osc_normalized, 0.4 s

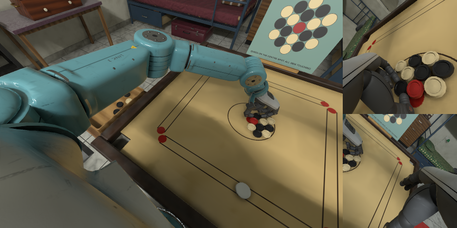R 526 -212 870, 0 0 -100, 100 0 0, 96, tips 15 -12 123, 21 106 124, 4 106 125. L 674 14 695, 0 0 -100, -64 77 0, 16, tips 17 -24 106, 18 -66 107, 6 -44 73. Camera 221 49 1143, 44 40 -81, 67 -74 0

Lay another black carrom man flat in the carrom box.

[0.000, 0.000, 0.000, 0.000, 0.000, 0.000, -1.00, 0.000, 0.000, 0.000, 0.000, 0.000, 0.000, 0.000, 0.000, 0.000, -0.003, 0.001, 0.052, 0.000, 0.000, 0.000, 1.00, -0.001, -0.011, 0.001, -0.001, 0.013, 0.000, 0.000, 0.000, -0.014]
